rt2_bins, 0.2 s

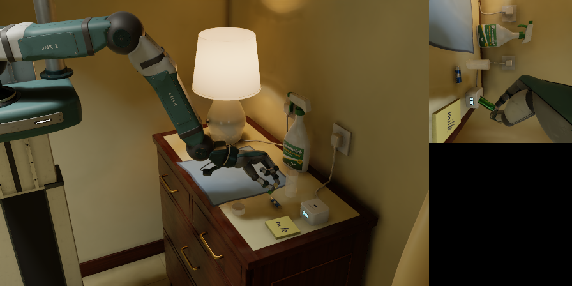R 324 665 134, 64 40 -65, -32 92 24, 3, tips 15 34 125, 16 59 126, 6 44 68. Camera 1211 74 828, -80 37 -47, 42 91 -1

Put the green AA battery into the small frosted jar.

0 112 149 130 130 104 144 255 128 128 128 128 128 128 128 128 128
